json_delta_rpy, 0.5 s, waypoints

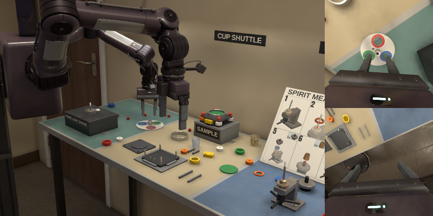R 362 -495 1120, 0 0 -100, 0 -100 0, 110. L 566 105 924, -1 0 -100, -94 34 1, 43. Base. Camera -129 -1392 1485, 43 85 -31, 89 -45 1

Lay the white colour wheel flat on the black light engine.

{"right": {"position": {"x": 0.0, "y": 0.3, "z": 0.1}, "rotation": {"roll": -0.1, "pitch": 0.0, "yaw": 0.0}}, "left": {"position": {"x": 3.0, "y": -2.2, "z": -39.3}, "rotation": {"roll": 0.0, "pitch": -0.1, "yaw": 0.0}}, "base": {"forward": -0.2, "left": 0.2, "turn_left": 0.0}}
